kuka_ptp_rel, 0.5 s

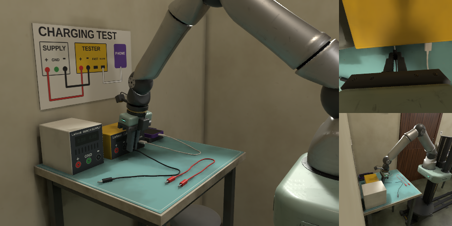R joints -12 45 -12 95 16 30 -9, 641 30 36, 21 0 -98, 0 -100 0, 9. Torso joints 505. Base. Camera 3 710 341, 57 -80 -20, -82 -58 0

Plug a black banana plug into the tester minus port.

PTP_REL {A1 0.12, A2 0.77, A3 -0.05, A4 -1.52, A5 -0.06, A6 0.77, A7 0.15}
GRIP(0.1)
